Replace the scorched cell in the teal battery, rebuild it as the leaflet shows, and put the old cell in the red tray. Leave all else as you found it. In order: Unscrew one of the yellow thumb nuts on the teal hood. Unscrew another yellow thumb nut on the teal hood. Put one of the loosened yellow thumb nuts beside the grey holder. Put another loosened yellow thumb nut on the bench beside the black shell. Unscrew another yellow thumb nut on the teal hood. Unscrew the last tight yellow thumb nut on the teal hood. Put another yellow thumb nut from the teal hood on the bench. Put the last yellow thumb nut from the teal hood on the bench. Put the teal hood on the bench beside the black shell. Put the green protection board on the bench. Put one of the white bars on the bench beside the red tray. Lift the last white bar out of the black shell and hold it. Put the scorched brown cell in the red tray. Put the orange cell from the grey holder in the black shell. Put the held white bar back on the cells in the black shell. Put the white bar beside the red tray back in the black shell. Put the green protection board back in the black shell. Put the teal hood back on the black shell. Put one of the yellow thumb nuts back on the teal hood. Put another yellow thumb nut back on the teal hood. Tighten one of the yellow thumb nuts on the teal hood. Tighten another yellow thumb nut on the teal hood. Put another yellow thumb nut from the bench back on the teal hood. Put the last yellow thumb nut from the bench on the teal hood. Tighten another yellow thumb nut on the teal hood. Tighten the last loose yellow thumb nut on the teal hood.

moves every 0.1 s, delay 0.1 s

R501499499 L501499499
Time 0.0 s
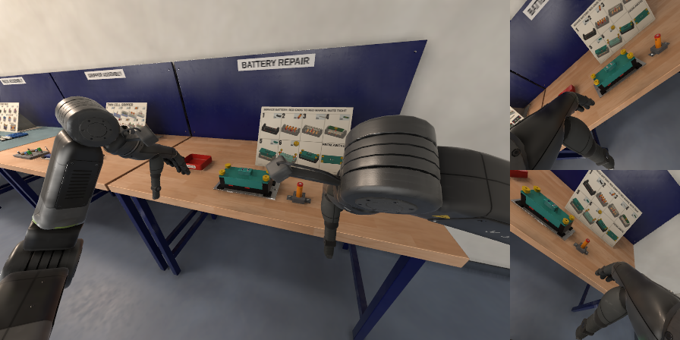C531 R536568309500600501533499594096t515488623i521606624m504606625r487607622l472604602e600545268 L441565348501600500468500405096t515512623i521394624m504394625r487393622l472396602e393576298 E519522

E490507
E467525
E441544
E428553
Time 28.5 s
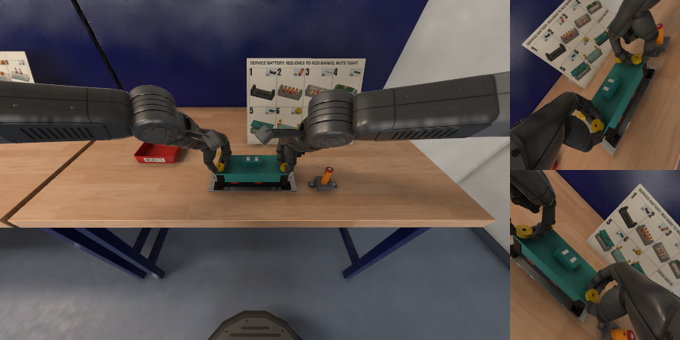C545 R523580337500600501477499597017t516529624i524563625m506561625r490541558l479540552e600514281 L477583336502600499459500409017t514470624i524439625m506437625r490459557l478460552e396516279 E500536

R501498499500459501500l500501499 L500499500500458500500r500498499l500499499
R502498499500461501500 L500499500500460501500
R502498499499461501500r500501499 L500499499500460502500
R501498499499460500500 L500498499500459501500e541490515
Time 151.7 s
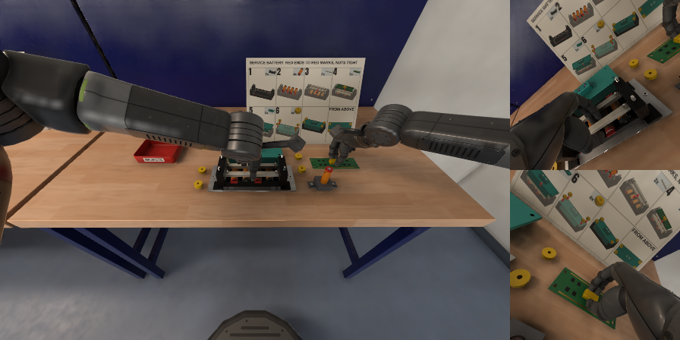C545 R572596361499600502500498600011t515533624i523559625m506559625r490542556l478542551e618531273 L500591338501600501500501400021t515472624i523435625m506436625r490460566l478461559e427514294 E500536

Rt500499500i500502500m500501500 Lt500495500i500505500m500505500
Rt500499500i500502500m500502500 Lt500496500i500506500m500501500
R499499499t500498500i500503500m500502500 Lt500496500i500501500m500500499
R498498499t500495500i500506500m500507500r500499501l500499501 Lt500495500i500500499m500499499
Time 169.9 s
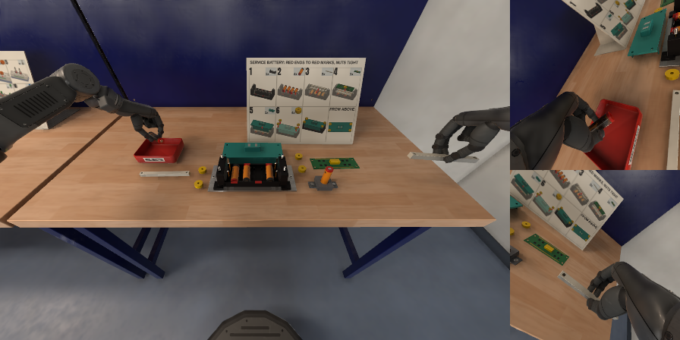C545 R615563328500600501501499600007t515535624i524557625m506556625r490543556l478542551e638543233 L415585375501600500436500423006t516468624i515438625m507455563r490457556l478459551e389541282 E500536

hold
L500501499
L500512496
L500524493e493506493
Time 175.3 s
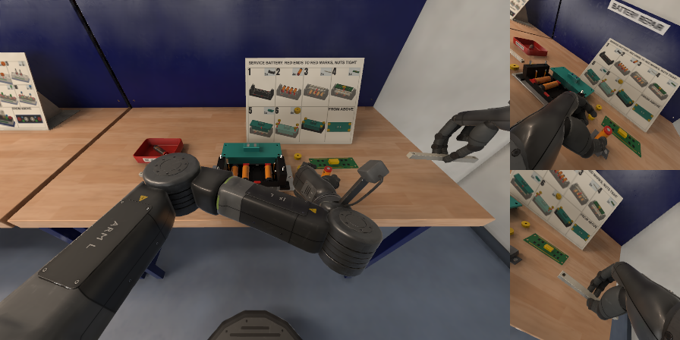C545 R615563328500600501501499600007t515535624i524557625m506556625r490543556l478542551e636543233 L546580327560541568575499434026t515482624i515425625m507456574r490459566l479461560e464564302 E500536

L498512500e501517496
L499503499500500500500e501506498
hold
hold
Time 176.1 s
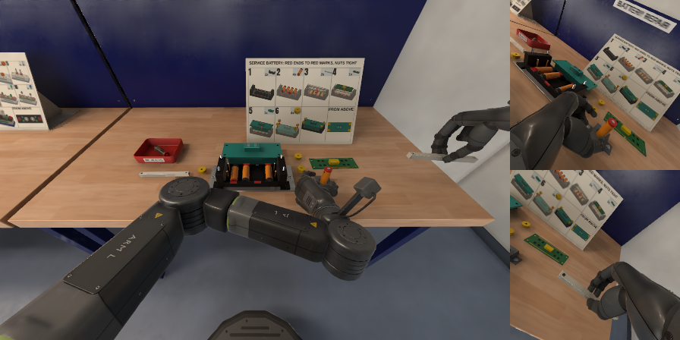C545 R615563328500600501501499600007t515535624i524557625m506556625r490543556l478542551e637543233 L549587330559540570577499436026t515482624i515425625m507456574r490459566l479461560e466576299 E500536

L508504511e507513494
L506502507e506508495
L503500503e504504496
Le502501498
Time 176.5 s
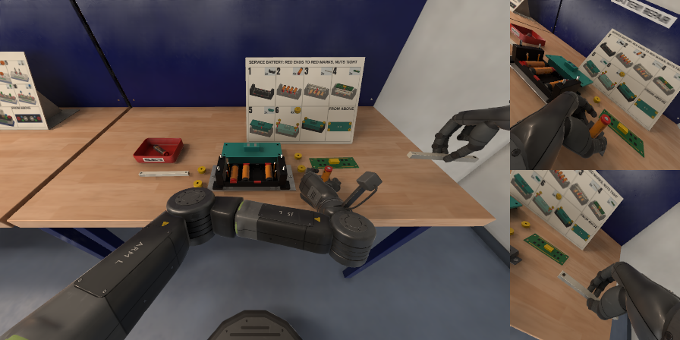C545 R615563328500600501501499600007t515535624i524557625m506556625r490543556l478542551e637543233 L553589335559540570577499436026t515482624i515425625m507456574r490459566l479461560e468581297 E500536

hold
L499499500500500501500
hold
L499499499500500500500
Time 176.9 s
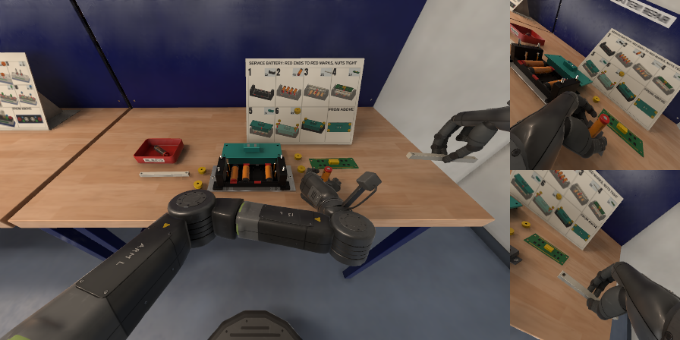C545 R615563328500600501501499600007t515535624i524557625m506556625r490543556l478542551e637543233 L553590335559540570577500436026t515482624i515425625m507456574r490459566l479461560e468581296 E500536

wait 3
L498499499
Rt499517494
hold
hold
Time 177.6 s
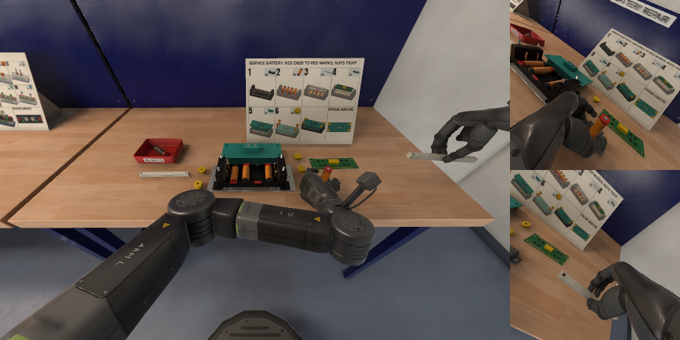C545 R615563328500600501501499600007t514535624i524557625m506556625r490543556l478542551e637543233 L553590335559540570577500436026t515482624i515425625m507456574r490459566l479461560e468581296 E500536

Lt500496500i500504500
hold
L500498500t500496500
Lt500496500i500504500
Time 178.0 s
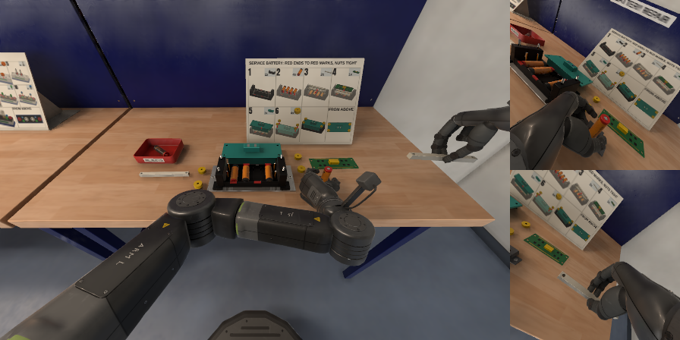C545 R615563328500600501501499600007t514534624i524557625m506556625r490543556l478542551e637543233 L553590335559540570577500436022t515479624i515428625m507456574r490459566l479461560e468581296 E500536

hold
Lt500497500i500504500
Lt500497500i500504500
Lt500497500
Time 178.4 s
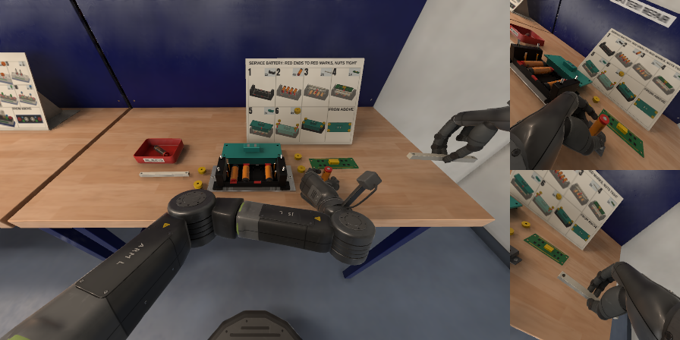C545 R615563328500600501501499600007t514534624i524557625m506556625r490543556l478542551e637543233 L553590336559540570577500436017t515476624i516431625m507456574r490459566l479461560e468581296 E500536

Lt500497500i500504500
Lt500496500i500504500
L499496499i500504500
L499493499t500496500i500504500
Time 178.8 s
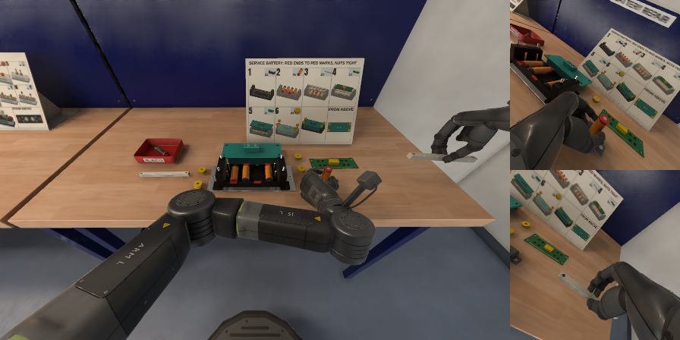C545 R615563328500600501501499600007t514534624i524557625m506556625r490543556l478542551e637543233 L553590336559540570577500436011t516472624i516436625m507456574r490459566l479461560e468581296 E500536

L500491498t500501500i499500500
L500490498t501488497i502512496m500500499r500500499l500500499
L499488499t502475491i504524490m500500497r500500497l500500497
L499485499t504466485i506532484
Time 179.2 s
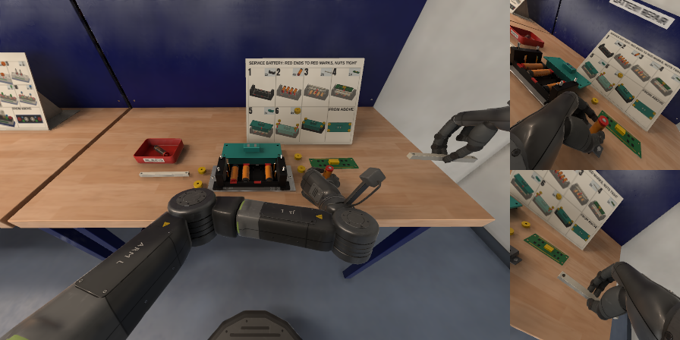C545 R615563328500600501501499600007t514534624i524557625m506556625r490543556l478542551e637543233 L553587335559540570577500436009t515471624i515438625m507456574r490459566l479461560e469580297 E500536

L498481500m500500497r500500497
L498479500m500500497r500500497l501500498
L499486499i506532484m500500497l501499498
Lm500500497r500500497l501499498
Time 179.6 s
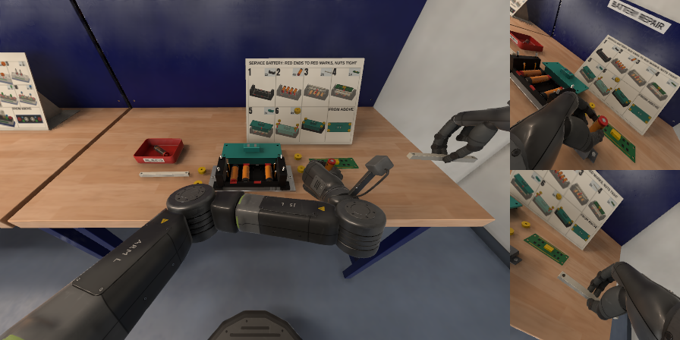C545 R615563328500600501501499600007t514534624i524557625m506556625r490543556l478542551e637543233 L553580336559540570577500436006t515468624i516439625m507456570r490459562l479461557e469577297 E500536

Lm500500497r500500497l500500498
hold
L498496500500502501500m500500497r500499497l500500498e498495503
L497485501495512505500e484478512
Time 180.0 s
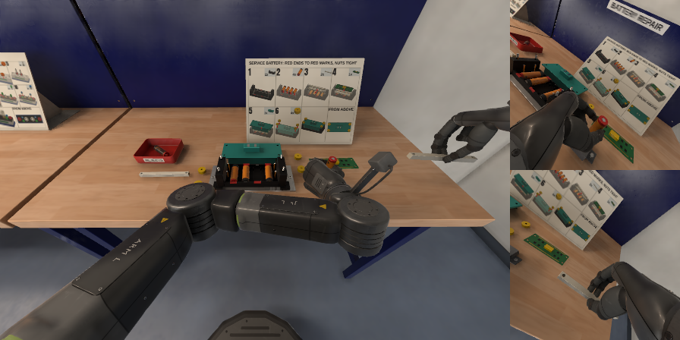C545 R615563328500600501501499600007t514534624i524557625m506556625r490543556l478542551e637543233 L553579335559540570577500436006t515468624i516439625m507456566r491460559l479460554e469577298 E500536

L494472503490524511500m500500497l500499498e466454520
Rt501517495i498493498m499488494 L484465505486534518500e445439521
L473466507486541524500m500499498r499499499e434445514
L466477506489544527500e437463504
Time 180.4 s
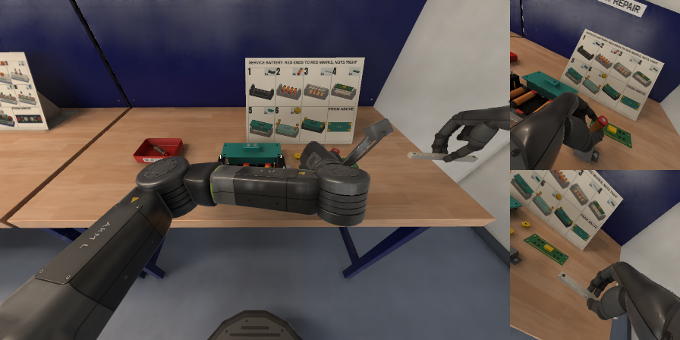C545 R614563328500600501501499600007t514534624i524557625m506556625r490543556l478542551e636543233 L551571336569558545554501416006t515468624i516439625m507456563r491459557l479459552e455560304 E500536

L464487506493545527500r499499499l500499499e447475498
L464493505498544527500
L463495504503544527500
L463496502508544527500
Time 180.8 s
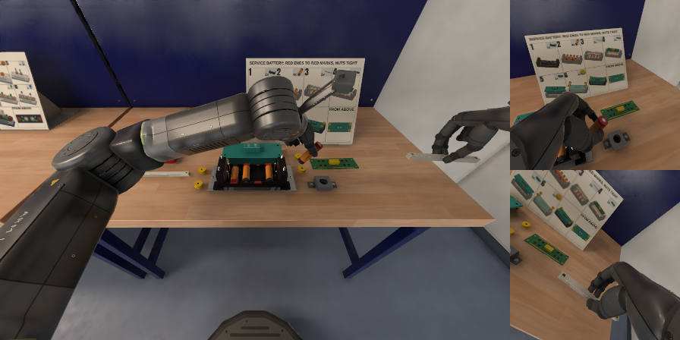C545 R615563328500600501501499600007t514534625i523557625m505555625r490543556l478542551e637543233 L537567336552585497494500400006t515468624i516439625m507455562r490458556l478458551e433548305 E500536

L462498500512545526500
L462499501516545524500
L461499503520545522500
Rt500518493m500489494 L462507502524545518500
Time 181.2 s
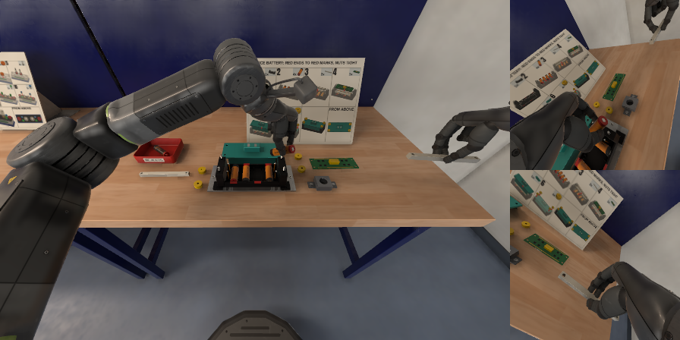C545 R615563328500600501501499600007t514534625i523557625m505555625r490543556l478542551e637543233 L520567336511599492434501425006t515468624i516439625m507455562r490458556l478458551e425543303 E500536

L465517499526545514500e468513490
L475529498524540509500e470521490
L485536498521534505500
L494534498514522503500
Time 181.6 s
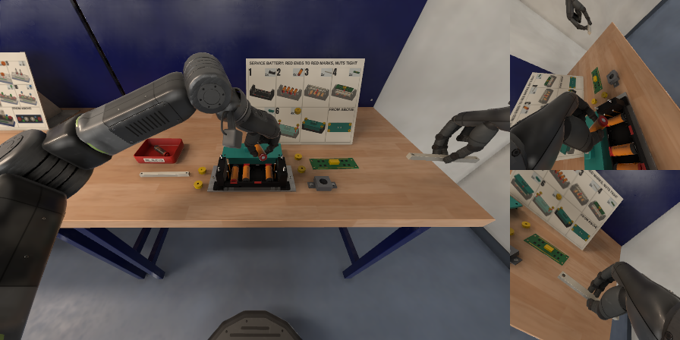C545 R615563328500600501501499600007t514534624i523556625m506555625r490543556l478542551e637543233 L505574338495596527402501479006t515468624i516439625m507455562r490458556l478458551e412548299 E500536

L499524499
L500517499
L499514499
L498508499
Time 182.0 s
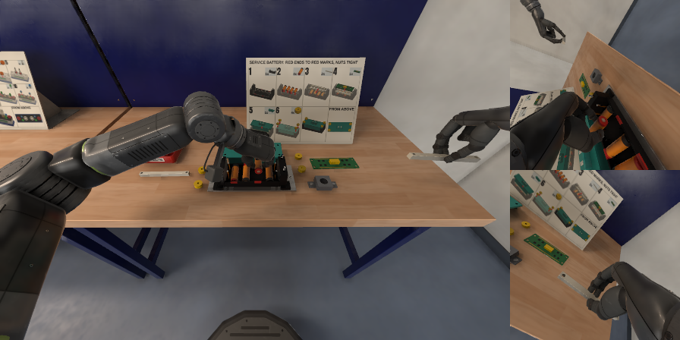C545 R615563328500600501501499600007t514534624i523556625m506555625r490543556l478542551e637543233 L504586339499592539400500498006t515468624i516439625m507455562r490458556l478458551e408556297 E500536

hold
hold
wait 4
L500498500
hold
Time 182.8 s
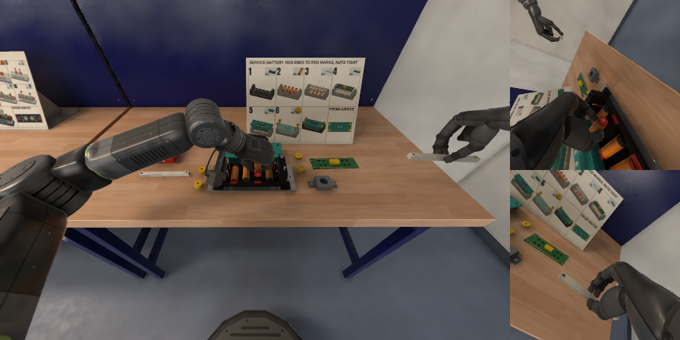C545 R615563328500600501501499600007t514534624i523556625m506555625r490543556l478542551e637543233 L504588339499592539400500498006t515468624i516439625m507455562r490458556l478458551e408558297 E500536

hold
hold
L498500498502501500500
L498501497503501500500
L498503498
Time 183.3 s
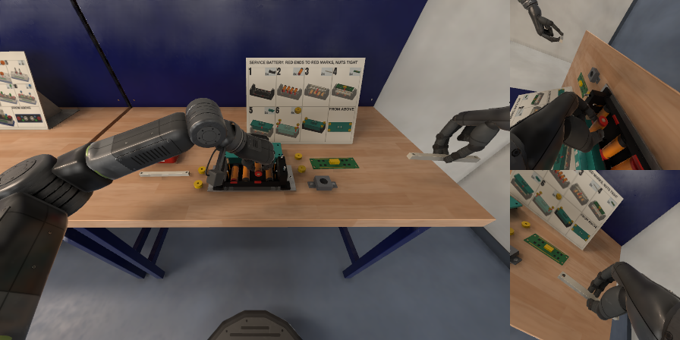C545 R615563328500600501501499600007t514534624i523556625m506555625r490543556l478542551e637543233 L504588339499592540400500498006t515468624i516439625m507455562r490458556l478458551e408558297 E500536

L499505499
L499506500
L499506499
L499506499
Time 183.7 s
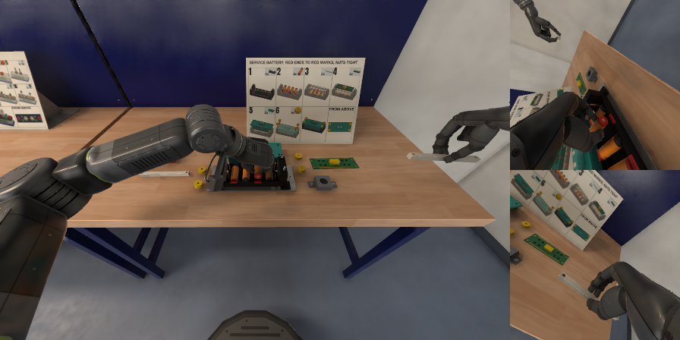C545 R615563328500600501501499600007t514534624i523556625m506555625r490543556l478542551e637543233 L504591339500591541400500499006t515468624i516439625m507455562r490458556l478458551e407559296 E500536

L499506498
L499504499
hold
hold
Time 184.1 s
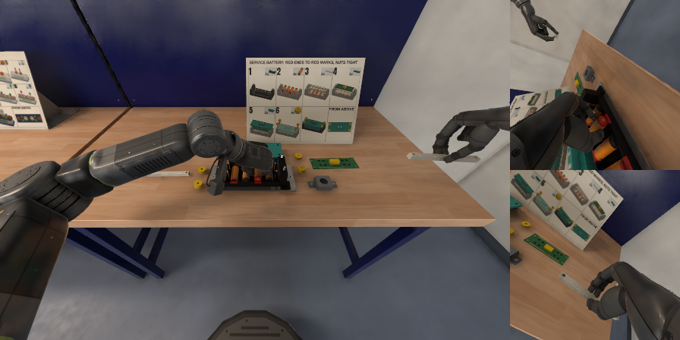C545 R615563328500600501501499600007t514534624i523556625m506555625r490543556l478542551e637543233 L504593339500591541400500499006t515468624i516439625m507455562r490458556l478458551e407561296 E500536

hold
L500500499
L500502499
L499504499500500499500
L499504500
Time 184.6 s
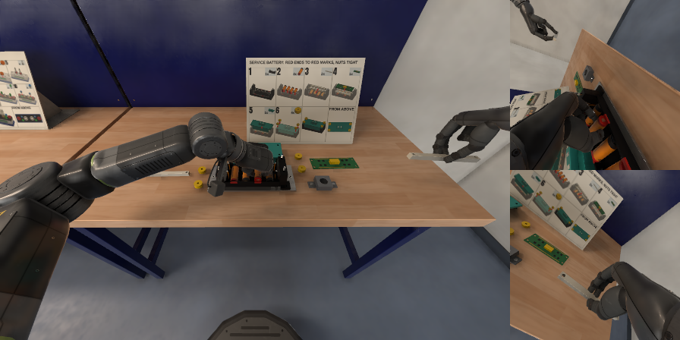C545 R615563328500600501501499600007t514534624i523556625m506555625r490543556l478542551e637543233 L504594339500591541400500499006t515468624i516439625m507455562r490458556l478458551e407561296 E500536

L499504500
L499504499
L499502499
hold
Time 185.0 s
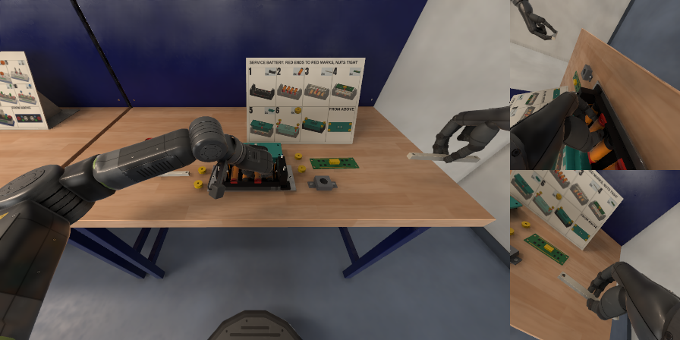C545 R615563328500600501501499600007t514534624i523556625m506555625r490543556l478542551e637543233 L504596339500591541400501499006t515468624i515439625m507455562r490458556l478458551e407563296 E500536

hold
L500500499t502483495i503517494
R496499500 Lt500499500i500501500
R484500502 Lt500501500i500499500
R470501505 Lt500501500i500498500
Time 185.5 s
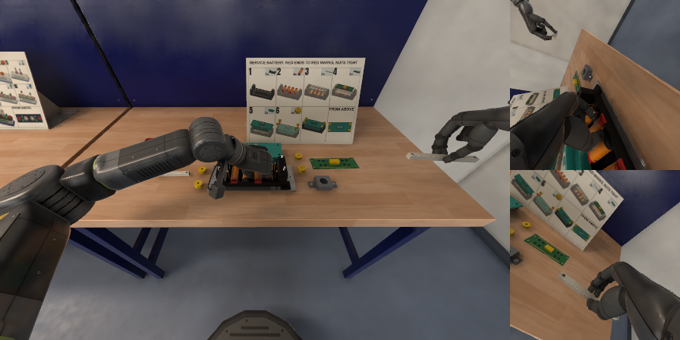C545 R614563328500600501501499600007t514534624i523556625m506555625r490543556l478542551e637543233 L504596339501591541400501499009t515470624i515438625m507455562r490458556l478458551e407563296 E500536

R457503507e495484515 Lt500501499i500497500
R450504507501499499500e493480519 L499499499t500501499i500496500
R448503507 L499494499t500502499
R450502507500499499500 L500487498t500502500i500496500
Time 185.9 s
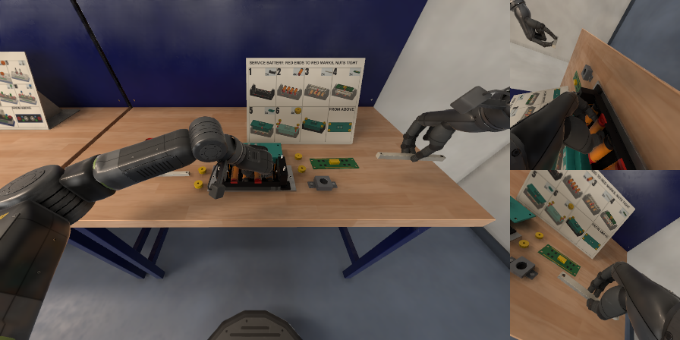C545 R596565332501600502500498600007t514534624i523556625m506555625r490543556l478542551e635537239 L504596339501591541400501499010t515471623i516437625m507455562r490458556l478458551e407563296 E500536

R450503508 L500478499499496500500i500497500
R452503508501500499500e483477529 L499472500497490500500t500501501i499500500m500501505r500502503l500501501
R451504508501500499500e480476530 L494462501496483500500m500501506r500502506l501502505
R451504508501499499500e477479532 L486458502495479499500i500500501r500501505l500502504
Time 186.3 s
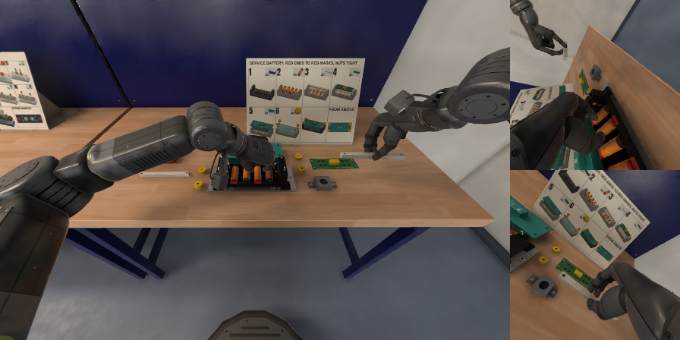C545 R575567336503600502500498600007t514534624i523556625m506555625r490543556l478542551e630528251 L504587339497592538401501489013t515473624i515434625m507456565r490459557l478459551e408559297 E500536

R448505506e473480534 L472466503494477498500m500502505r500500503l501502504e489476495
R446504505500499499500e469480535 L458480504493476498500m499502504r500500502l500501504
R447503505e467482533 L449492505494476498500m499501504r500500502
R448503506501500499500e464483532 L448496507494476497500r500500502
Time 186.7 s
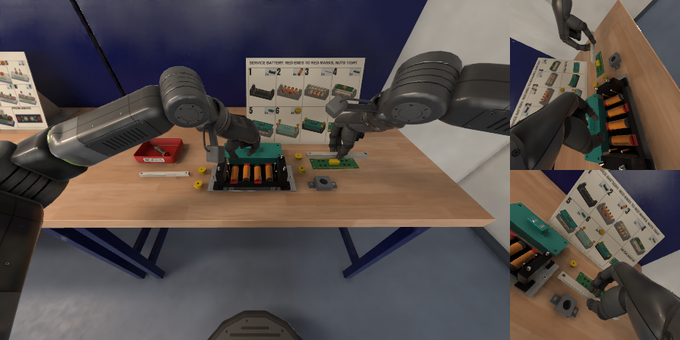C545 R554569339504600502498498600007t514534624i523556625m506555625r490543556l478542551e618519265 L490576340488596527410501457013t515473624i515433626m506458571r490460562l478461557e404549295 E500536

R450503507501500499500 L449499507495477496500m500500502r500500502l501500502
R449501508 L450498507495477496500m500499502r500500502
R450501506501499499500 L449499505495477496500r500500502
R450500506e456491524 L448498505496476496500r500500502
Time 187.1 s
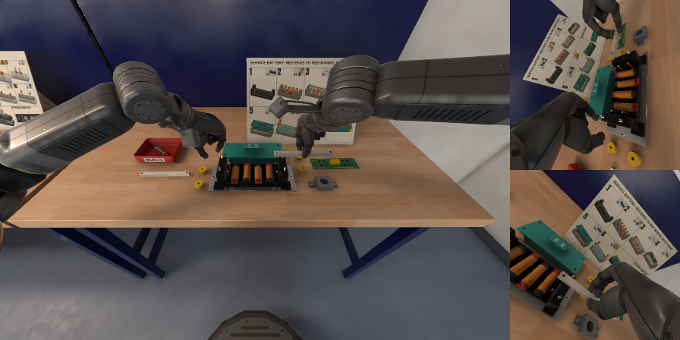C545 R532571342506600502498498600007t514534624i523556625m506555625r490543556l478542551e603513278 L469575343486598514430501428013t515473624i515433626m506457573r490460565l479461559e393549286 E500536

R451501505t499518494i499494497e454492521 L448498505496477496500m500499501
R451503505500500499500e453496520 L449498505497477495500
R454505505501499499500e455501518 L450498504497477494500
R458507505e459503515 L451500503498476494500
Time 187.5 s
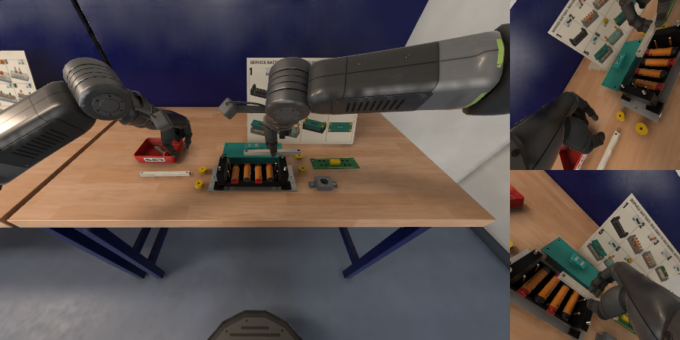C545 R512572345508600503498497600007t514534624i523556624m506555625r490543556l478542551e584510288 L447575345491599505459501409013t515473624i515433626m506456574r490460566l479461560e383550277 E500536

R471510503 L457510501498476495500
R484513502501500500500 L464521500499477495500
R494515501 L478527499499482496500
R498512501 L491523498500487497500
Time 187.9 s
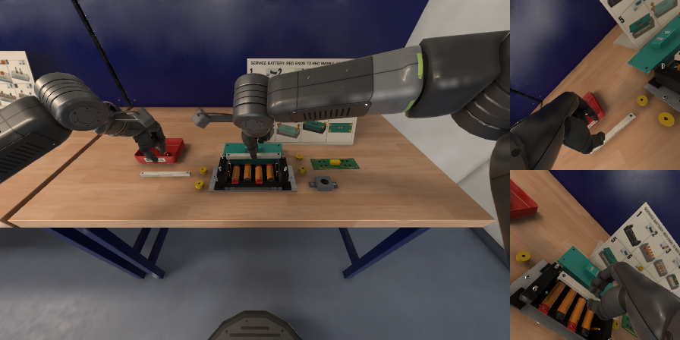C545 R501578347508600504497496600007t514534624i523556624m506555625r490543556l478542551e571512293 L430581347499600500491500400013t515473624i515433626m506456574r490460566l479461560e376552267 E500536

R501507500 L499514498500493498500
R502502499
hold
R501499499
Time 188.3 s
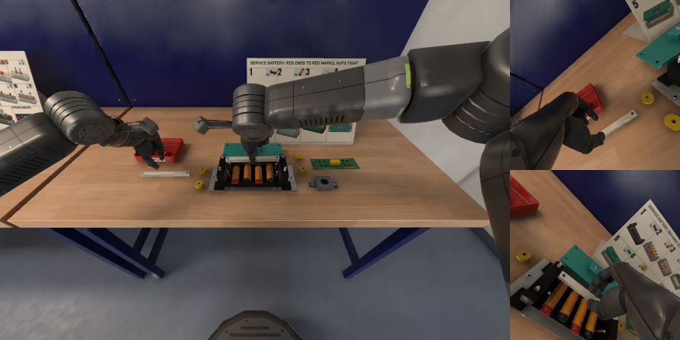C545 R500580347508600504497496600007t514534624i523556624m506555625r490543556l478542551e570514294 L429587346501600500500500400013t515473624i515433626m506456574r490460566l479461560e375555265 E500536

Ri500495499
hold
R502499500 L502499499
R503499500 L503499499
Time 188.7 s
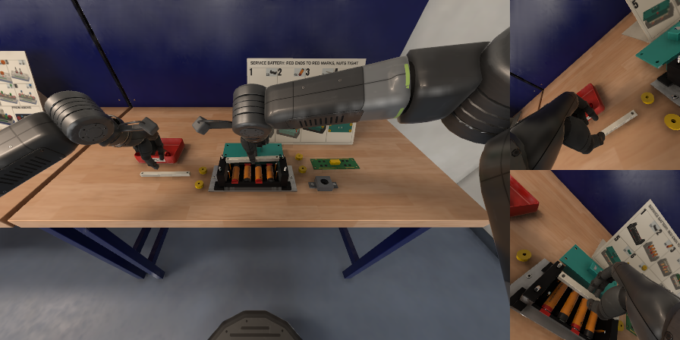C545 R500580347508600504497496600007t514534624i523556625m506555625r490543556l478542551e570514294 L429587346501600500500500400013t515473624i515433626m506456574r490460566l479461560e375555265 E500536

hold
L501499499500499500500
hold
hold
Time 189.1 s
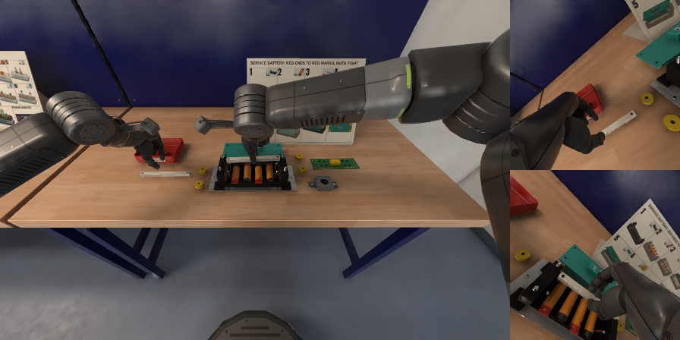C545 R501581348508600504497496600007t514534624i524556625m506555625r490543556l478542551e570514294 L429587346501600500501500400013t515473624i515433626m506456574r490460566l479461560e375555265 E500536

L501498499t500501501i500498500m500500501
Lt500509502i500489502m499499512
Lt500523502i503476502m499490532
Lt500533499i506468499m498461546
Lt500531497i506474497m500439538
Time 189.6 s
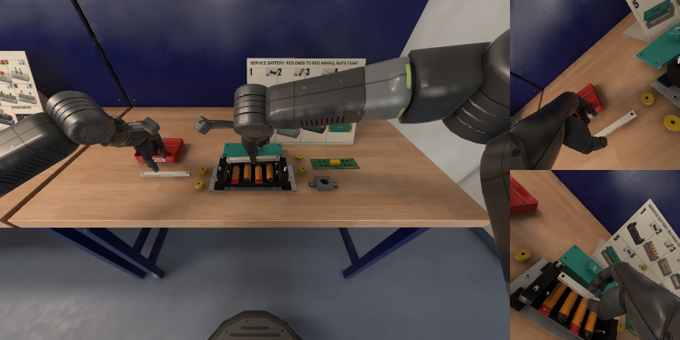C545 R501581348508600504497496600007t514534624i524556625m506555625r490543556l478542551e570514294 L429587346501600500501500400038t515487627i517416628m505453596r490460566l479461560e375555265 E500536

Li506484496m501454519
Rt501518494i499494498 Lm502473503
Lm501490499
hold
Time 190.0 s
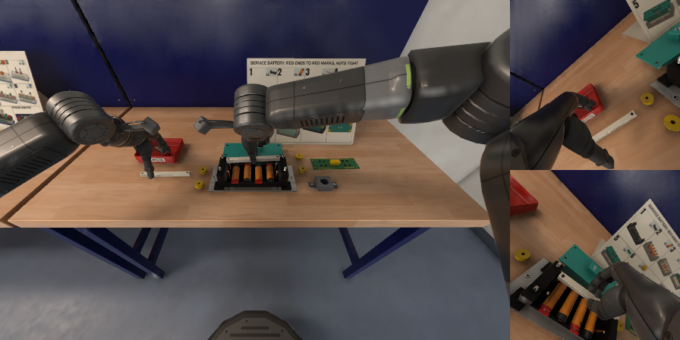C545 R501581348508600504497496600007t514534624i524556625m506555625r490543556l478542551e570514294 L429587346501600500501500400096t515512623i523398626m506399625r490460566l479461560e375555265 E500536

Lt500495501i500498499m500501500
R501499500498500502500 L501499500t500489501i500504499m500509500
R501499502496501505500 L500500500t500484501i500509499m500513500
R502501502496501504500 Lt500486500i500508499m500512500
